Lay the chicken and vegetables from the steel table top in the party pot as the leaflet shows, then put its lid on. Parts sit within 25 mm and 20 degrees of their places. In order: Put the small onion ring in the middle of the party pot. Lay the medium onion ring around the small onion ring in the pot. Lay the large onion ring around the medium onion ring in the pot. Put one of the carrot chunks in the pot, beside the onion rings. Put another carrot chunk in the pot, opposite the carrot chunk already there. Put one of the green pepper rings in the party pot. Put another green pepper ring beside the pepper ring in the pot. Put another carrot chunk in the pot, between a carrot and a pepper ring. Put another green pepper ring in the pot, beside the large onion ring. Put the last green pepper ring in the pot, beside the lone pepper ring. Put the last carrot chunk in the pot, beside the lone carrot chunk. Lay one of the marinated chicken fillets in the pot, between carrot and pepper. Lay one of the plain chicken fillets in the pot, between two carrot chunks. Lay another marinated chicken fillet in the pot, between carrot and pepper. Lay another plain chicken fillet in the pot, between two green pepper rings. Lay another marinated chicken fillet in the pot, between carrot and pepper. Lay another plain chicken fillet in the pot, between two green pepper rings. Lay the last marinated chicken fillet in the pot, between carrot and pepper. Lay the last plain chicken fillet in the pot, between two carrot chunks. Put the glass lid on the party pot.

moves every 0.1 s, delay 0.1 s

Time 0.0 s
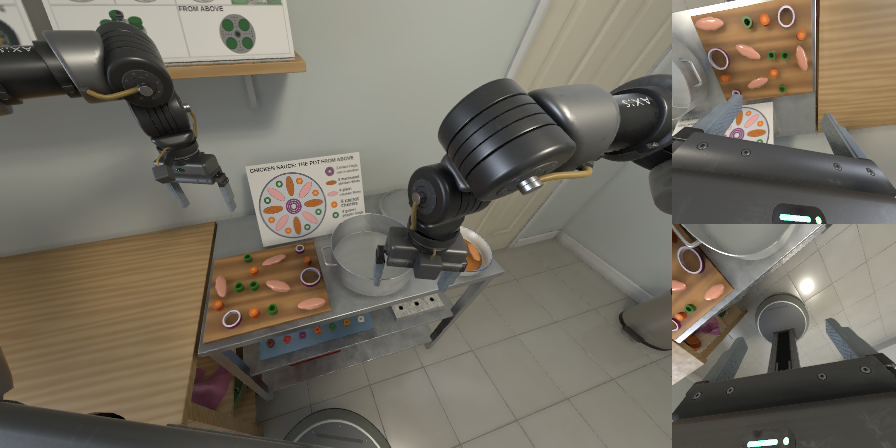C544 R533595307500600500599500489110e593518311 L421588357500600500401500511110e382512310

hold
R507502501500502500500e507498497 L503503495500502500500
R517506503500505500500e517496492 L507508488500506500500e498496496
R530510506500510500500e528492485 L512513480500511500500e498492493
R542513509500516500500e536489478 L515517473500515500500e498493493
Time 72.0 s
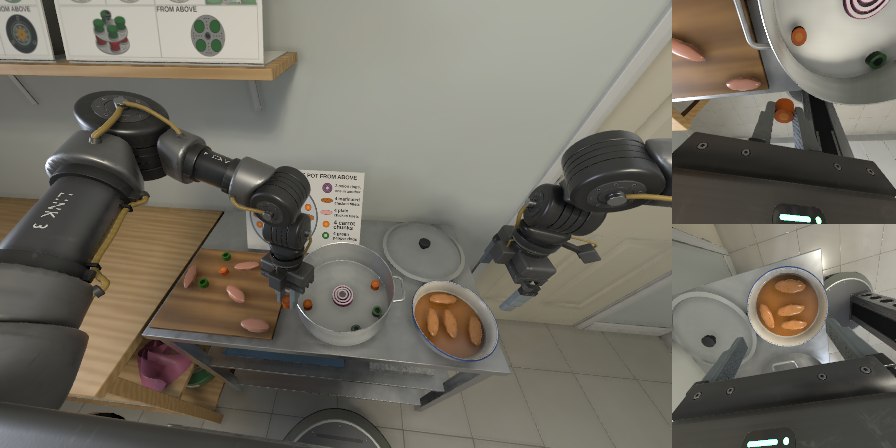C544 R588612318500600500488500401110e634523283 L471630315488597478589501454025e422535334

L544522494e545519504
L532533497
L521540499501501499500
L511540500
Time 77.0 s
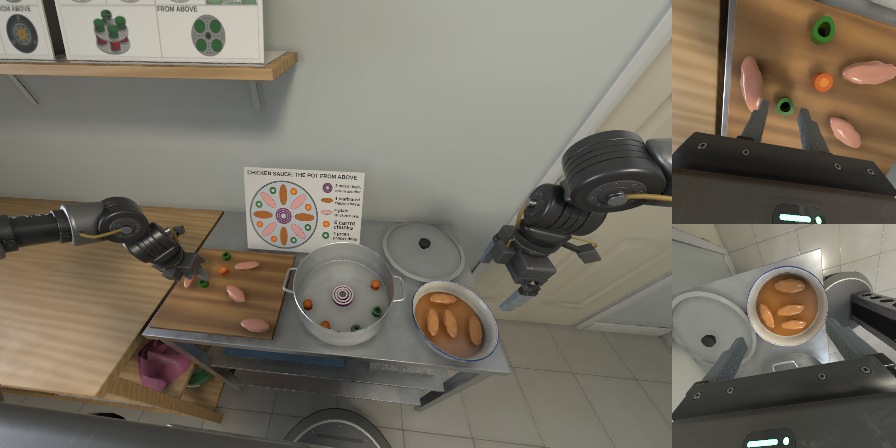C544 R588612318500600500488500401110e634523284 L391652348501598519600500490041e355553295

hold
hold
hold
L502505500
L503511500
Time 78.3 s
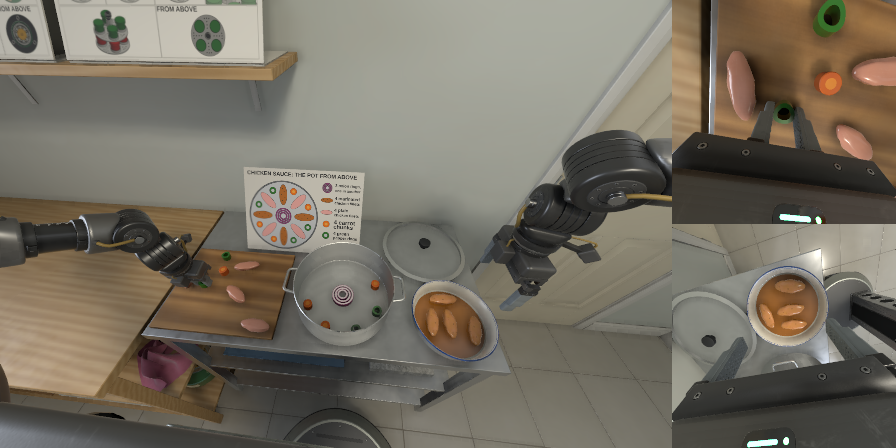C544 R588612318500600500488500401110e634523283 L392660348501598519600501490027e357557297

hold
L500499500500500500491
L504491500
L512483502
L526479505500498500500
L540478507500497500500
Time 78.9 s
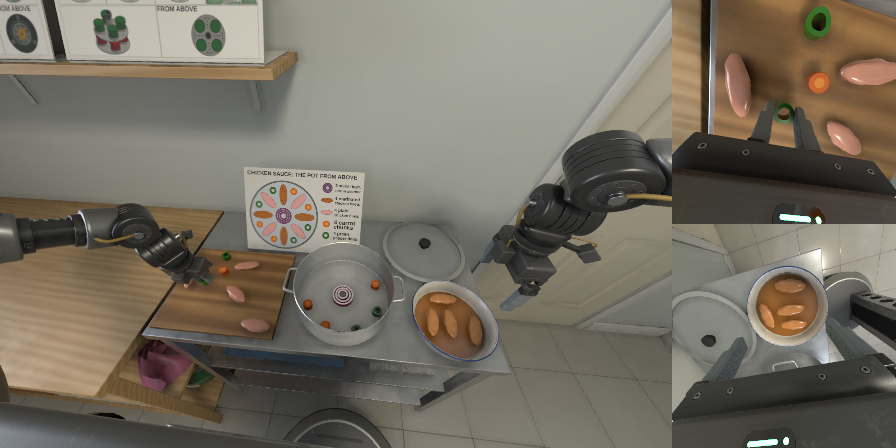C544 R588612318500600500488500401110e634523284 L396656349501598520600501491027e357555298

L548478508500496500500e526488531
L550480508500496500500e531487534
L548483507500495500500e534489533
L549485506500495500500
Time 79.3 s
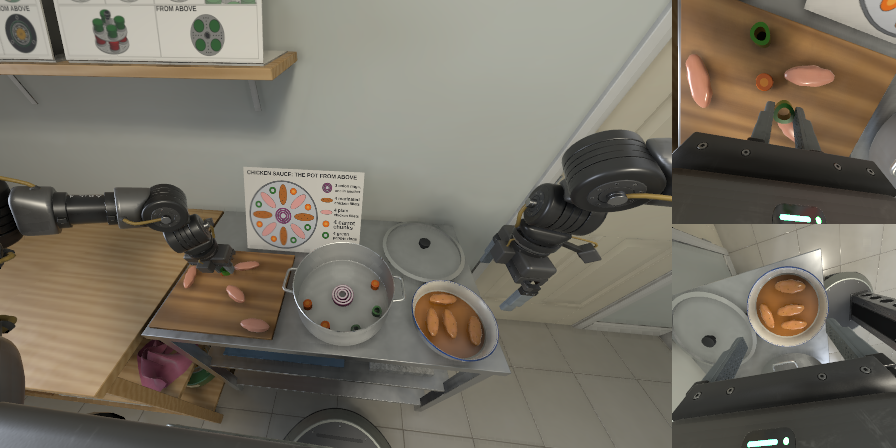C544 R588612318500600500488500401110e634523283 L416647352500598520600500497027e367551309

L549486508500495500500
L551485510499495500500
L552485511499494500500
L552484511500494500500
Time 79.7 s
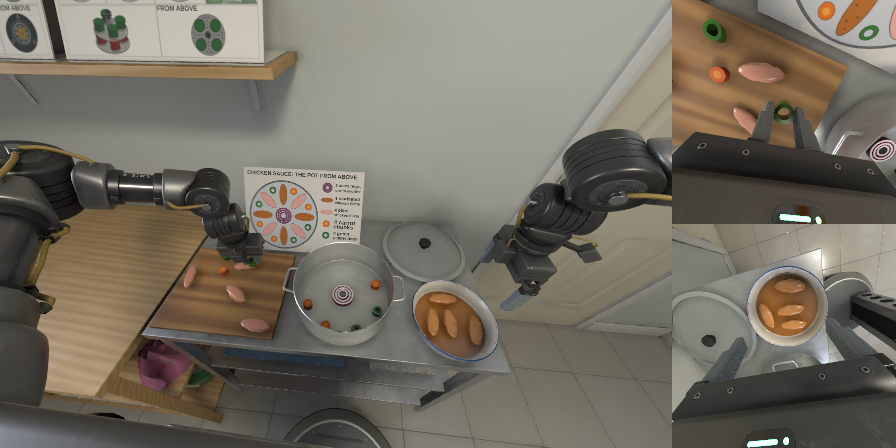C544 R588612318500600500488500401110e634523283 L437640355499598519600500505027e384547322

L552486510500495500500e551490522
L552488508500495500500e552490519
L551489507501494500500e551491515
L551490507501494500500e553485511
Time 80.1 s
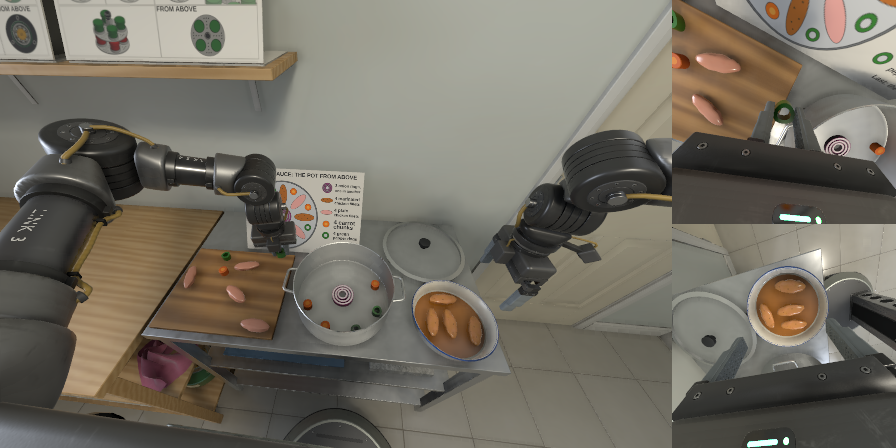C544 R588612318500600500488500401110e634523283 L459635359497598519599501513027e405543332

L552494509500494500500e558489509
L553499509500495500500e556498506
L550507507500495499500e552509504
L543516505501495500500e546514501
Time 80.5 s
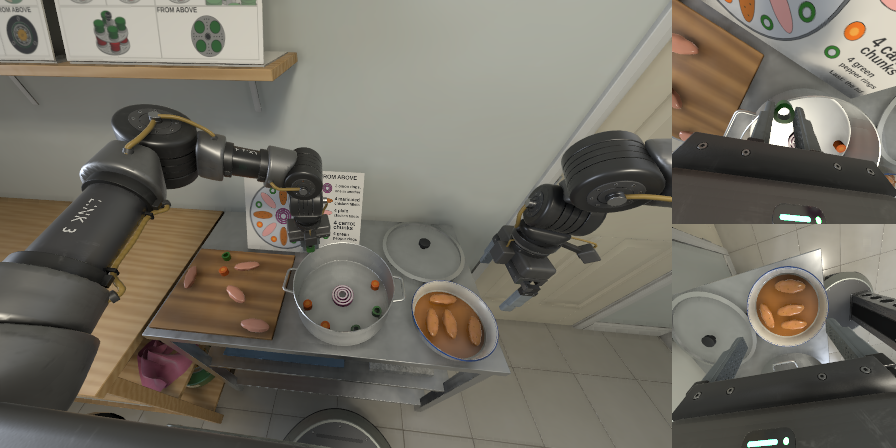C544 R588612318500600500488500401110e634523284 L482633363495598519598501521027e429539336

L533527505501496500500
L523536505500496500500
L513538503500497499500
L506536502501498499500
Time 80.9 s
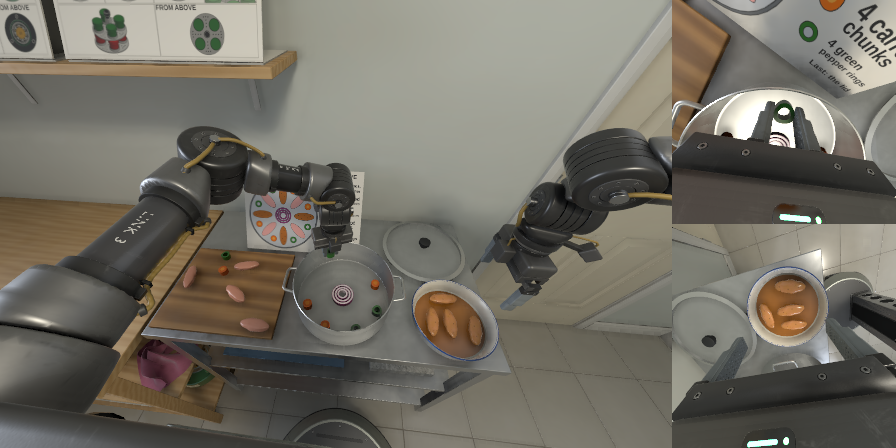C544 R588611318500600500488500401110e634523283 L495645365494598518596501528027e447548336

L502528501
L500520499500499500500
L500510499
L499503500
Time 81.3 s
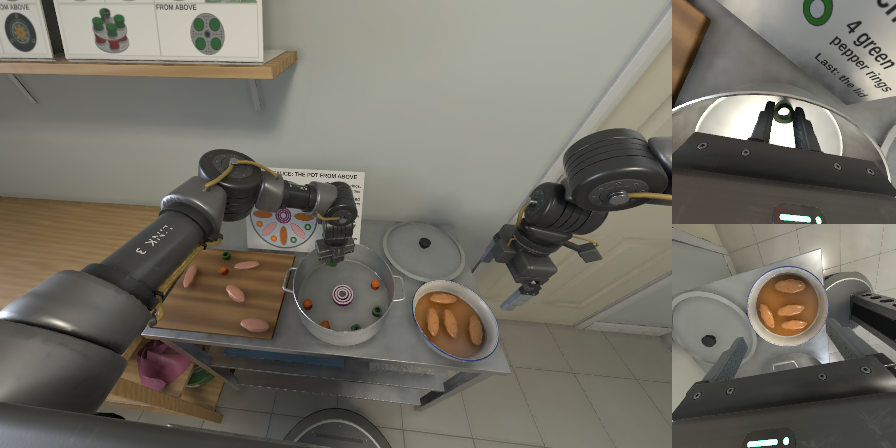C544 R588611318500600500488500401110e634523283 L496656365494598518595501530027e450557335

hold
hold
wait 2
L500504500
L500509501
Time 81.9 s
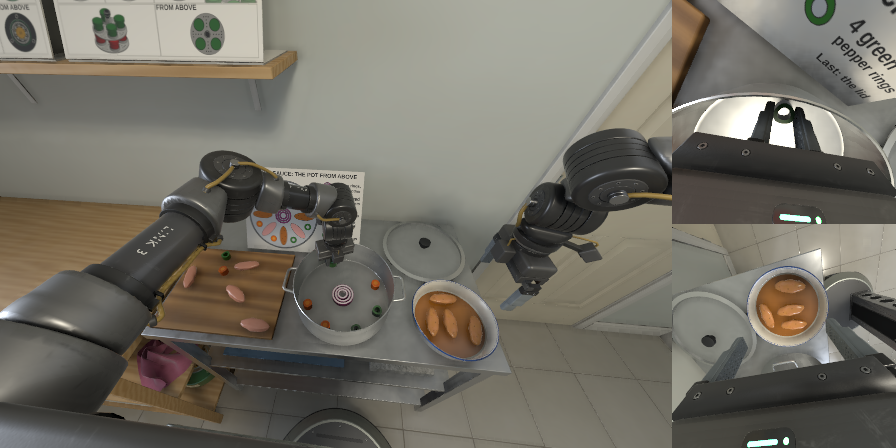C544 R588612318500600500488500401110e634523283 L496656365494598519595501530027e450558335

L499512501
L499512501
L500508500
L500504499500500500515
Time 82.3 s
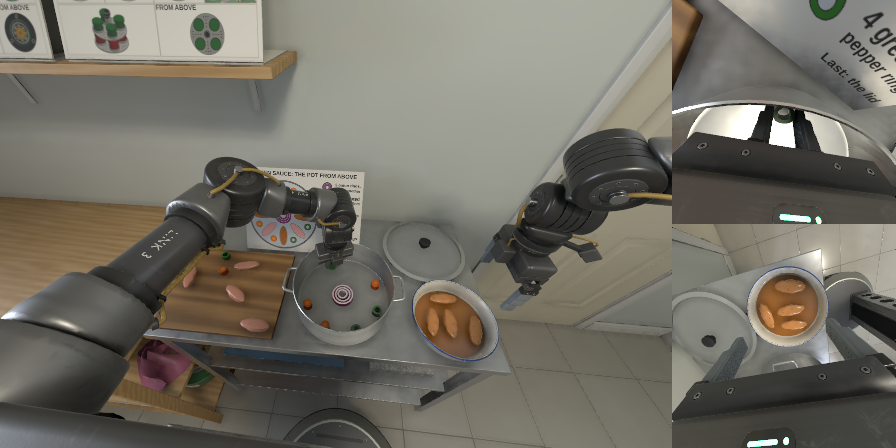C544 R588612318500600500488500401110e634523283 L495661365493598518595501530027e451561335

L500501499500500500508
hold
L500500500
L500498500
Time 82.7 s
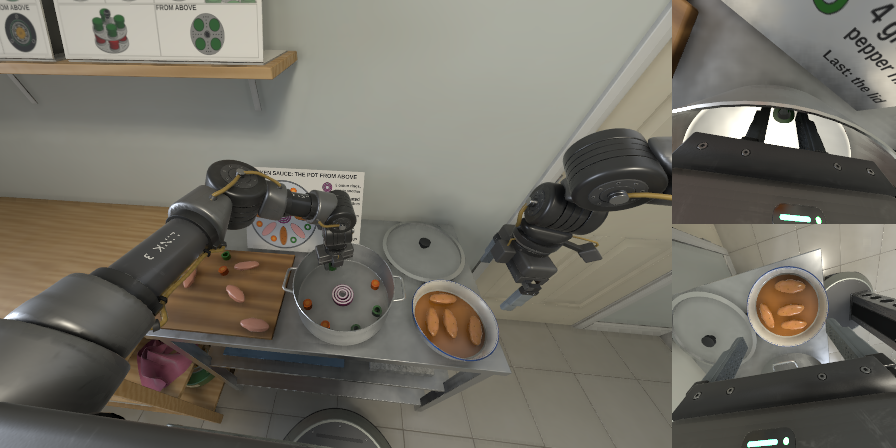C544 R588612318500600500488500401110e634523283 L496662365494598518595501530035e451562335

L499488501
L499474501
L498459501
L494449501500499500507
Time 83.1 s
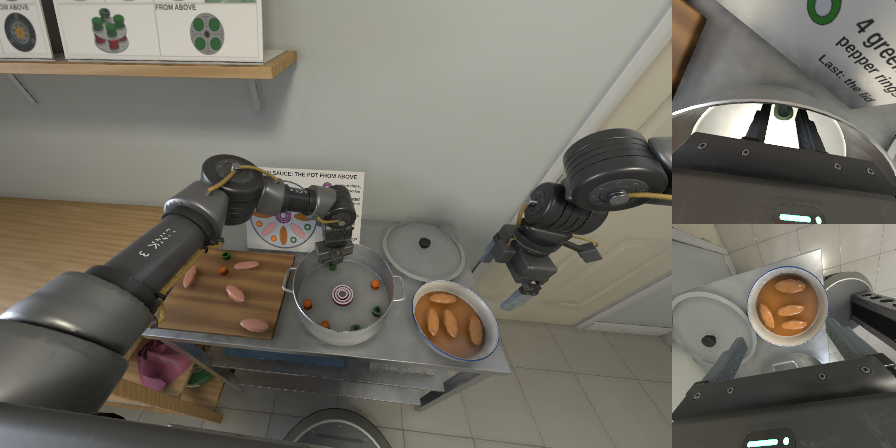C544 R588612318500600500488500401110e634523283 L495657365494598519596501530035e450559335

L487447504
L479454505500499500500e478463500
L467468505e471466499
L458483504
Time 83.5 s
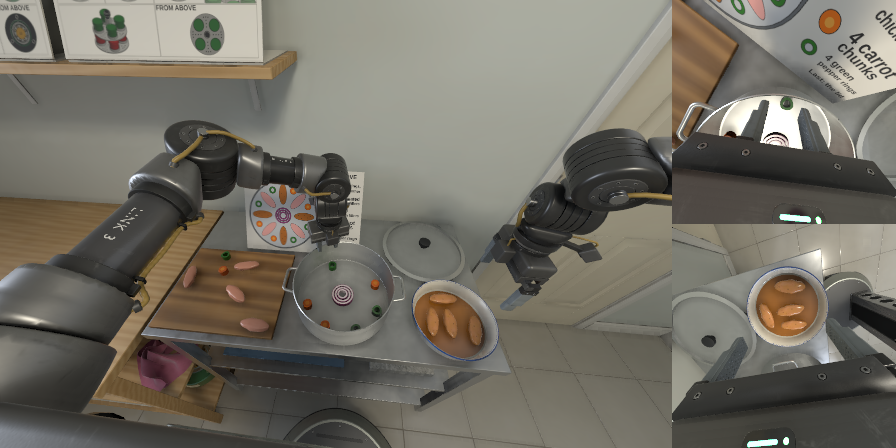C544 R588612318500600500488500401110e634523283 L490636367494598519595500531042e442544336

L452497504499499500500
L448504506
L446509504500499500500
L445509502500499500500
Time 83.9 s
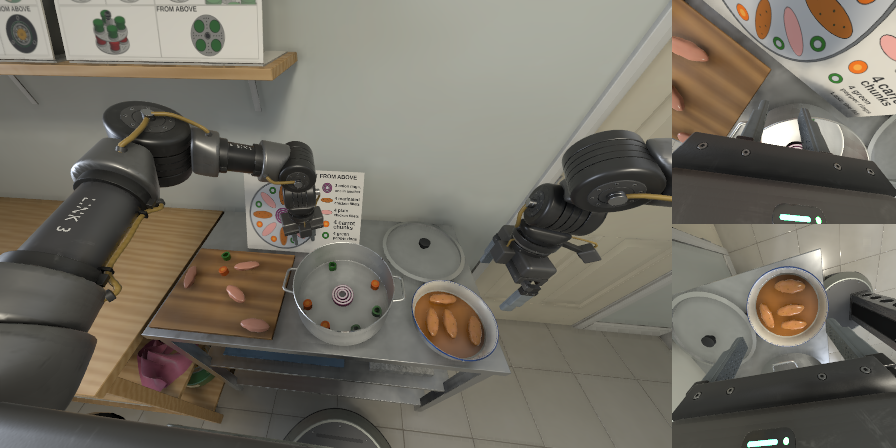C544 R588612318500600500488500401110e634523283 L471633369494598519595500532042e424539335

L445509501500499500500
L445509502500499500500
L444511504500499501500
L445512506500498500500
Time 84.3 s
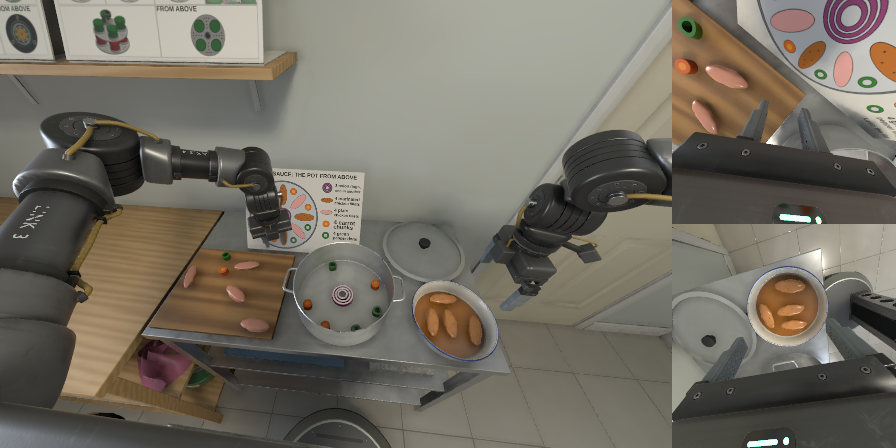C544 R588612318500600500488500401110e634523283 L447637370493598519594500533042e404541331

L445513506
L445513505500499500500
L445514505
L448514504
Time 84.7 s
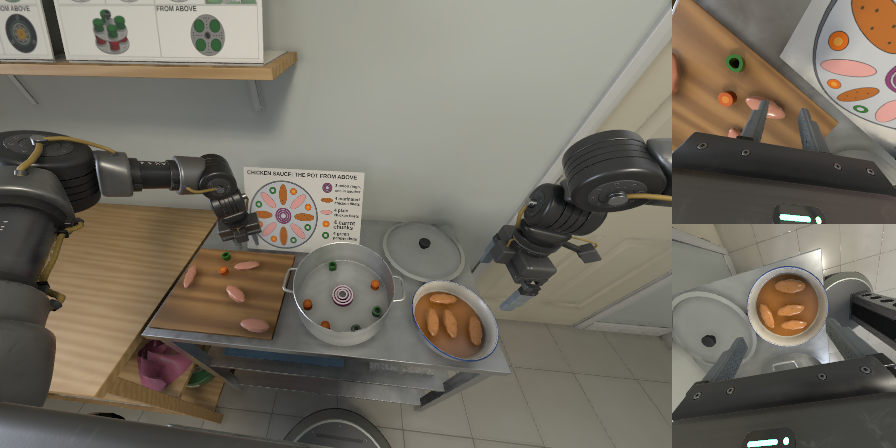C544 R588612318500600500488500401110e634523283 L423642373493598518594500535042e388545325

L453515503500499501500
L462515504e485507490
L476514503e494506496
L488512502
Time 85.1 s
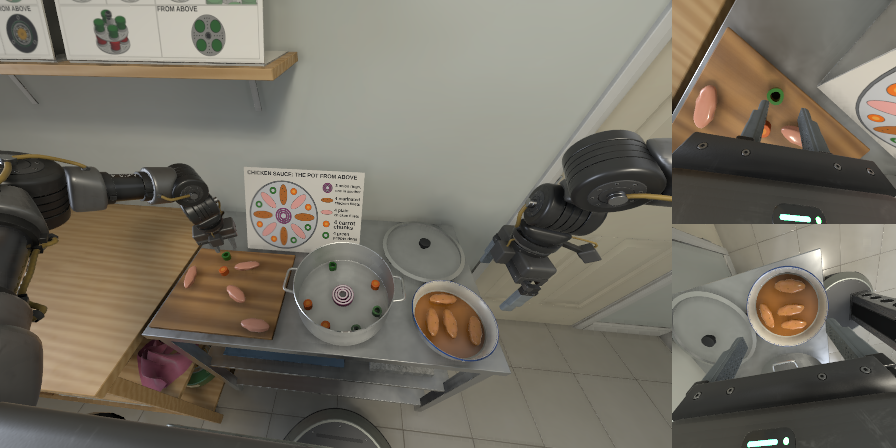C544 R588612318500600500488500401110e634523284 L404649375492598518593501536042e379550319

L496507501
hold
hold
hold
hold
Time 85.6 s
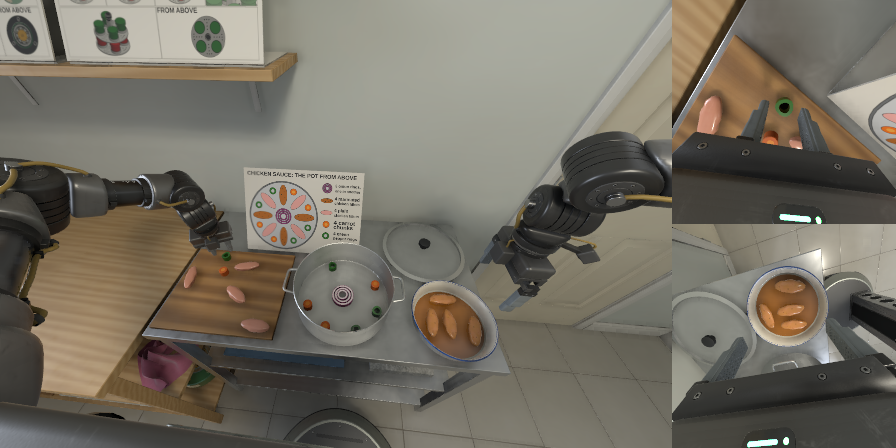C544 R588613318500600500488500401110e634524284 L400653375492598518593501536042e378552319

L501506500
L502511500
L501515499e500516500
L499515500
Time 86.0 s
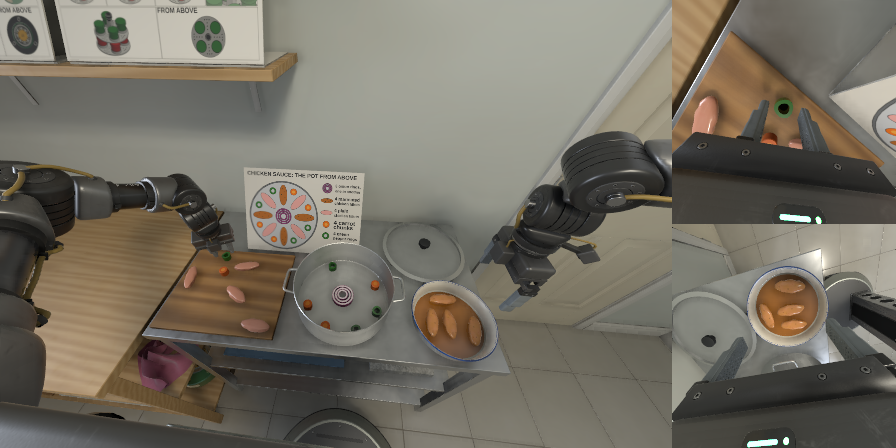C544 R588612318500600500488500401110e634523284 L401656375492598518593501536042e379553319

L499511499
L501506500500500499479
L501504499
L500503500
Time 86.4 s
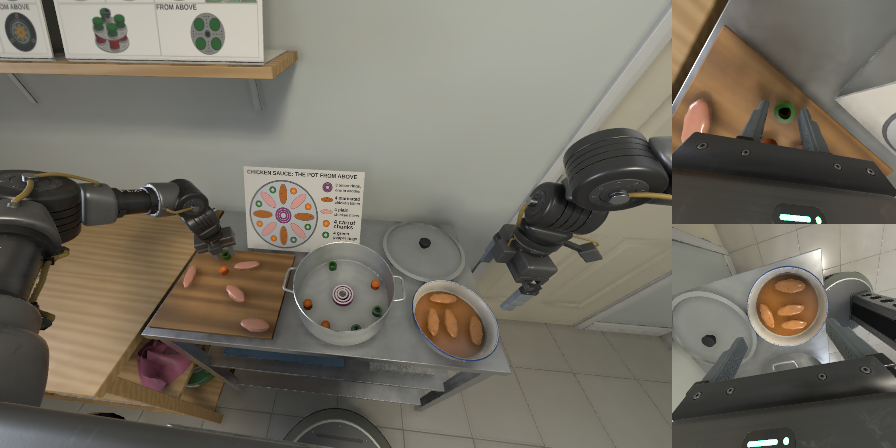C544 R588611318500600500488500401110e634523283 L401659375493598518593500536042e379557319

L500501500
hold
hold
L500499500500500500494
L501489500
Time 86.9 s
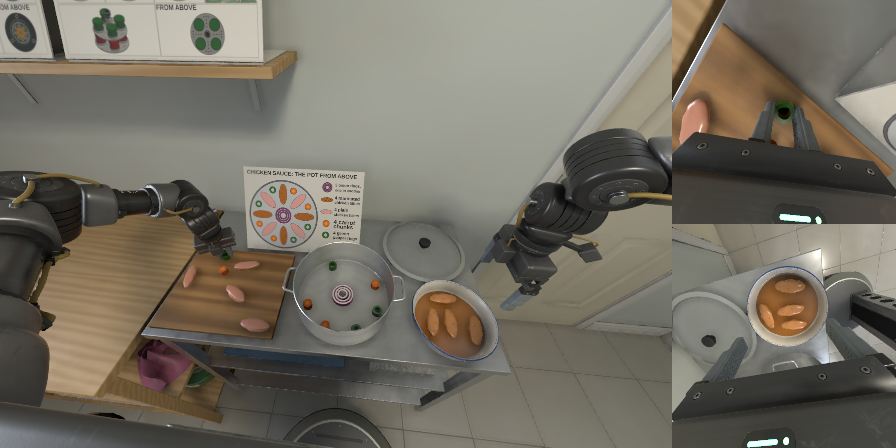C544 R588611318500600500488500401110e634523283 L401660375493598518593500536025e379557319

L504475500
L513464496500497500500
L523457493500494500500
L531458491500492501500
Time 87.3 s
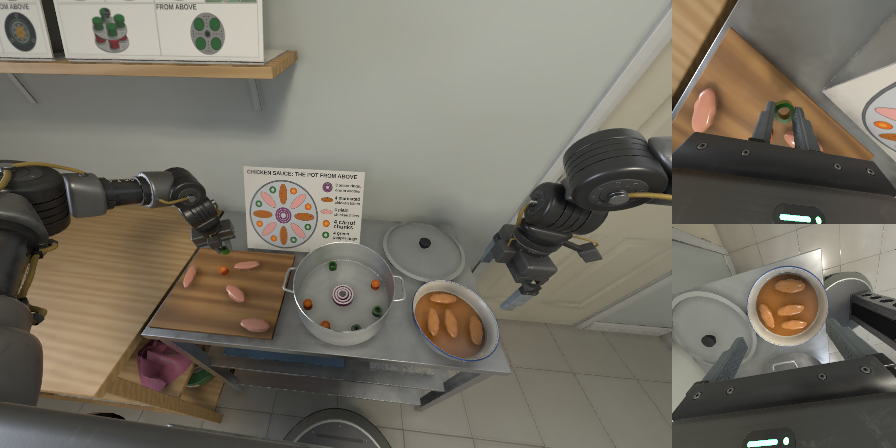C544 R588611318500600500488500401110e634523283 L404648374493598518592500539025e378552318

L537463490499492501500
L540468489499492500500
L543470489500491500500e524479513
L545470487500490500500e534468515
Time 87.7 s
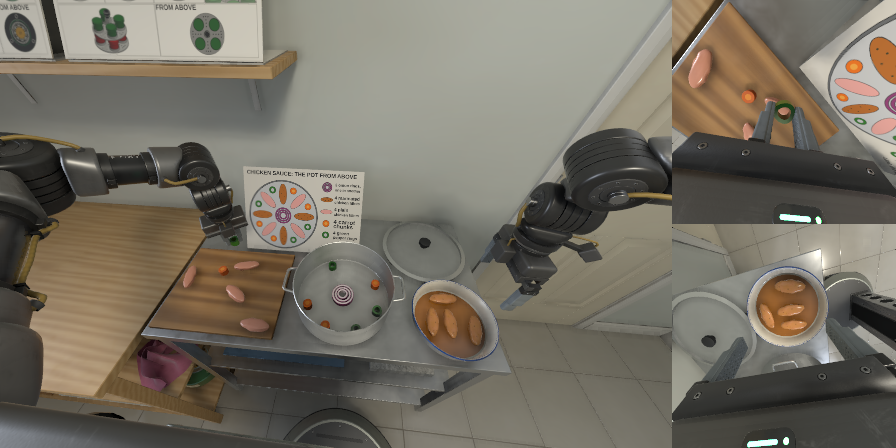C544 R588612318500600500488500401110e634523283 L420633369490598517587500549025e382543321

L547470486499490500500e540461514
L547473486499490500500e542463511
L547476486499490500500e543468509
L547480487499490500500e543476508
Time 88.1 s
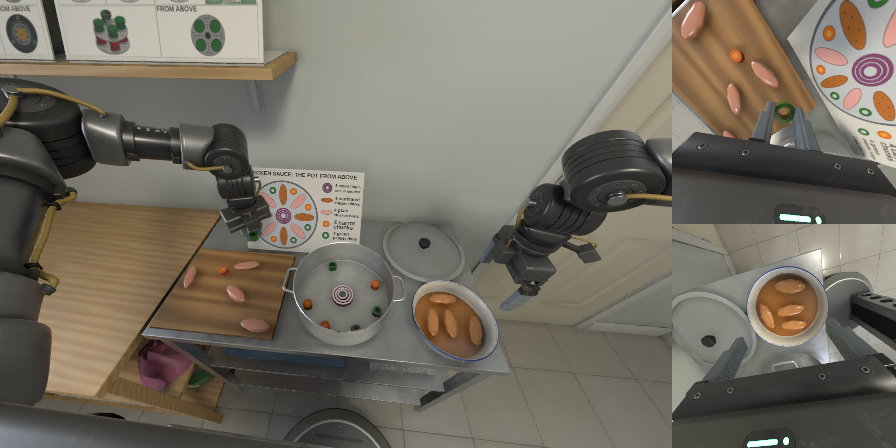C544 R588612318500600500488500401110e634523284 L440621364487598516579500562025e398529327

L547486487500490500500e545479507
L547493487500490500500e546487507
L547501486500490500500e545496507
L543515486500490500500
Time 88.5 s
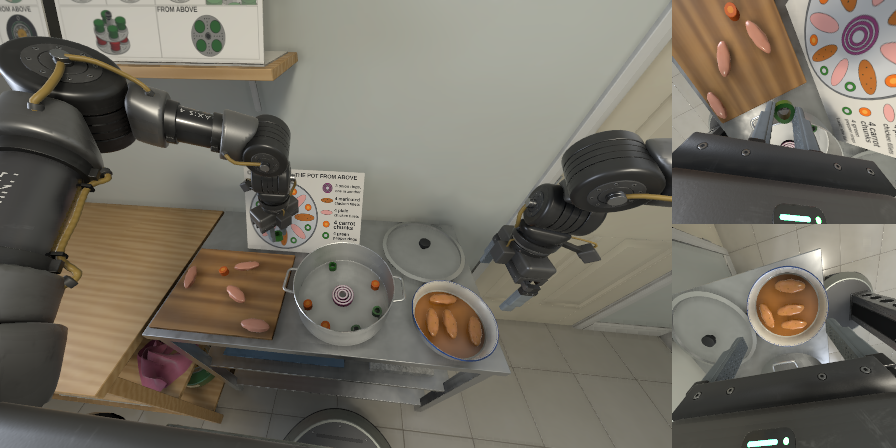C544 R588612318500600500488500401110e634523284 L460616358485598513568501573025e417521330

L538528488500491499500
L529539492500491499500
L522545495500491499500
L516547495500492500500
